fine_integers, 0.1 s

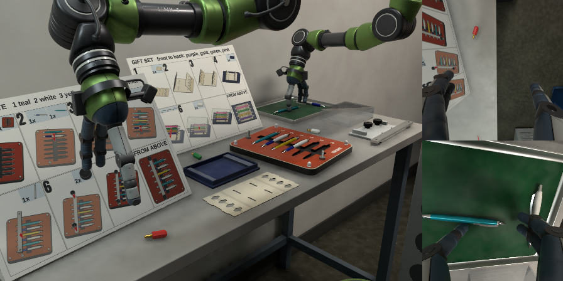R 528 -201 28, 2 -15 -99, 15 -98 15, 85, tips 0 -52 145, 12 50 147, -12 50 147. L 120 828 187, 0 0 -100, -99 13 0, 126, tips 0 75 145, 12 -74 147, -12 -74 147. Base. Camera -395 1100 449, 69 -64 -34, -68 -73 -1
52780,-20076,2828,29829,2227,161,8480,0,-5186,14548,1152,5023,14652,-1152,4983,14686,12024,82753,18719,20693,-23614,-7,12610,0,7517,14544,1152,-7409,14653,-1151,-7409,14653,0,0,0

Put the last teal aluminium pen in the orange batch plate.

53377,-20036,2875,29830,2236,172,8496,0,-5192,14556,1152,5000,14643,-1151,4999,14660,11996,82750,18726,20693,-23613,-12,12610,0,7519,14542,1151,-7410,14652,-1152,-7410,14652,-10,-1,0
